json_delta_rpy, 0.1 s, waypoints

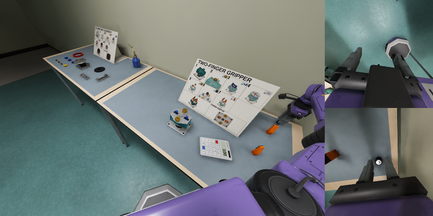R 307 -809 829, -1 1 -100, 60 -80 -1, 33. L 399 481 1075, 0 0 -100, 0 -100 0, 94. Base. Head -15 48. Camera 126 -21 1359, 65 -17 -74, -26 -97 0

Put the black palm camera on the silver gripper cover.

{"right": {"position": {"x": 1.1, "y": -1.7, "z": -13.0}, "rotation": {"roll": -0.1, "pitch": -0.1, "yaw": 0.0}}, "left": {"position": {"x": -0.2, "y": 0.7, "z": -0.3}, "rotation": {"roll": 0.0, "pitch": 0.0, "yaw": 0.5}}, "base": {"forward": 0.1, "left": 0.0, "turn_left": 0.0}, "head": {"pan": 0.3, "tilt": 0.2}}
